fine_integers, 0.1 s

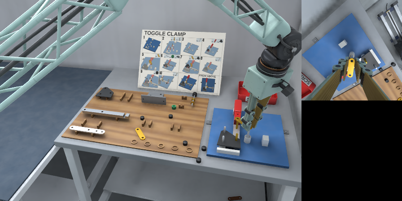R 196 -941 98, 16 4 -99, -23 97 0, 21. Base. Camera -472 -406 744, 81 -20 -55, -28 -96 -6
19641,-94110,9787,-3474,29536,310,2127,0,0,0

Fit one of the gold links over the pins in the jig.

19642,-94107,9334,-3360,29536,443,34,-2,-2,0
